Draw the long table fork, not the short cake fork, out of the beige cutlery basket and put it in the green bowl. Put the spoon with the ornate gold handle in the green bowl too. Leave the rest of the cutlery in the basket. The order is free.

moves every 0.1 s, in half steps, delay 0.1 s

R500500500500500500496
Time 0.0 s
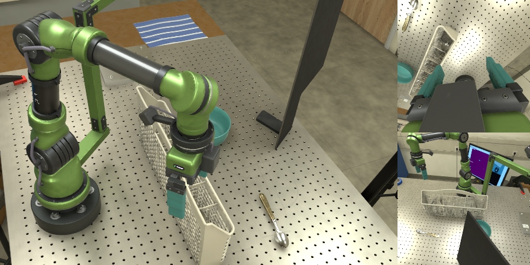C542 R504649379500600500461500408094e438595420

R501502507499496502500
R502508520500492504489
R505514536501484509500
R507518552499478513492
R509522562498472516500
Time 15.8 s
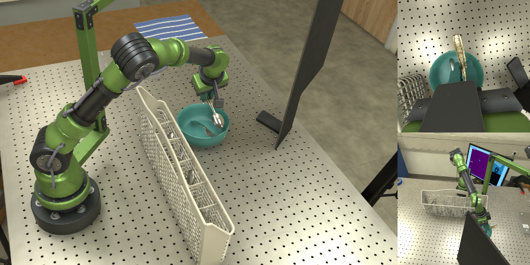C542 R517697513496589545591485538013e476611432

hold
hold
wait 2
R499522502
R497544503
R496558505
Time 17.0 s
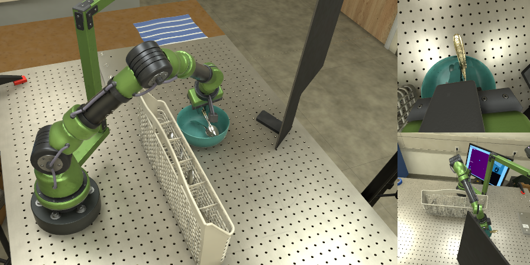C542 R515713516496589546591485538013e483618436

R501502498
hold
R500502500500500500515
hold
hold
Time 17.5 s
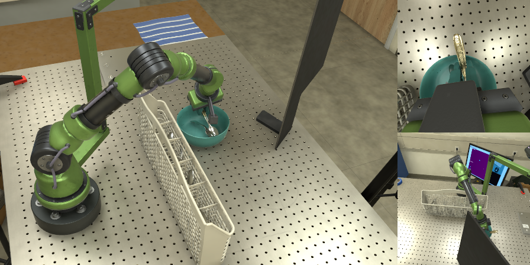C542 R515714516496588547591485538013e483618436

hold
hold
hold
R501496498
R502482494
R503466488500500500505
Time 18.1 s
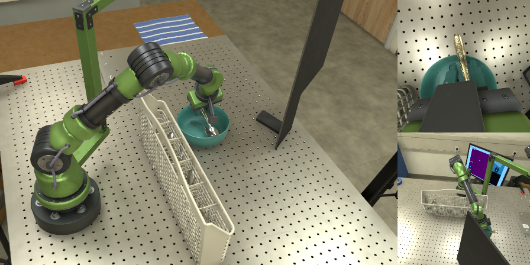C542 R515714516496588546591485538028e483618436

R505446483
R504430480500500500517
R503422482
R500424485500500500505
R500442489
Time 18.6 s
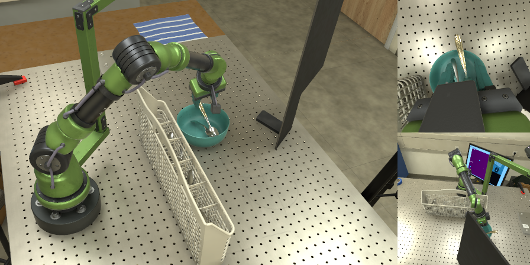C542 R516698512496588546591484538045e476611430

R500462494
R500480496
hold
hold
hold
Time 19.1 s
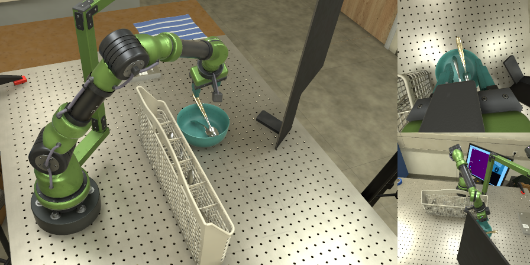C542 R516689510496588546591484538049e472608429

hold
hold
hold
hold
hold
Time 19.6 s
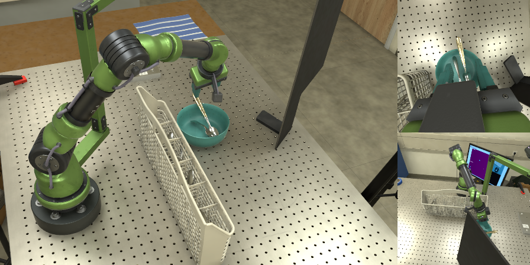C542 R516689510496588546591484538049e472608429

hold
hold
hold
hold
hold
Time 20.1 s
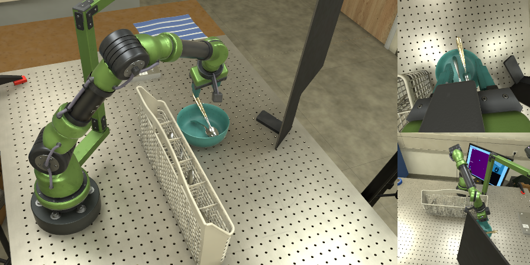C542 R516689510496588546591484538049e472608429

done
